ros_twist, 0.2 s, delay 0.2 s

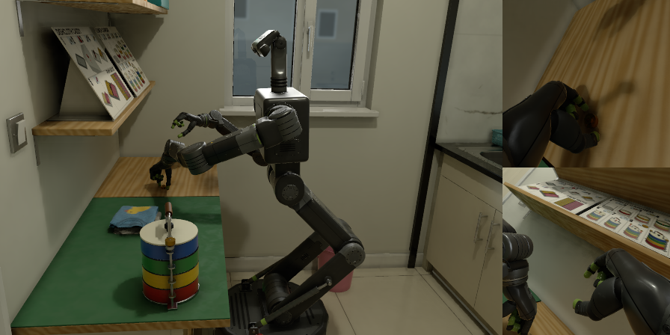R 422 -320 239, 67 47 -57, 47 33 82, 26, tips 15 18 124, 15 75 125, 7 43 74, -10 40 66, -22 39 59. L 481 -208 15, 0 -1 -100, -67 74 0, 26, tips 15 -18 125, 15 -75 126, 7 -43 74, -10 -41 66, -21 -39 60. Base. Camera 305 1635 700, -11 -94 -31, -99 11 3

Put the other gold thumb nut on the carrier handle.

right_twist: {linear: {x: 0.000, y: 0.000, z: 0.000}, angular: {x: 0.00, y: 0.00, z: 0.00}}
right_gripper: {position: 0.026}
right_thumb: {thumb_x: 0.000, thumb_y: 0.000, thumb_z: 0.000}
right_index: {index_x: 0.000, index_y: 0.000, index_z: 0.000}
right_middle: {middle_x: 0.000, middle_y: 0.000, middle_z: 0.000}
right_ring: {ring_x: 0.000, ring_y: 0.000, ring_z: 0.000}
right_little: {little_x: 0.000, little_y: 0.000, little_z: 0.000}
left_twist: {linear: {x: 0.000, y: 0.000, z: 0.000}, angular: {x: 0.00, y: 0.00, z: 0.00}}
left_gripper: {position: 0.018}
left_thumb: {thumb_x: -0.003, thumb_y: -0.022, thumb_z: 0.000}
left_index: {index_x: 0.000, index_y: 0.019, index_z: 0.004}
left_middle: {middle_x: 0.000, middle_y: 0.000, middle_z: 0.000}
left_ring: {ring_x: 0.000, ring_y: 0.000, ring_z: 0.000}
left_little: {little_x: 0.000, little_y: 0.000, little_z: 0.000}
cmd_vel: {linear: {x: 0.000, y: 0.000}, angular: {z: 0.00}}
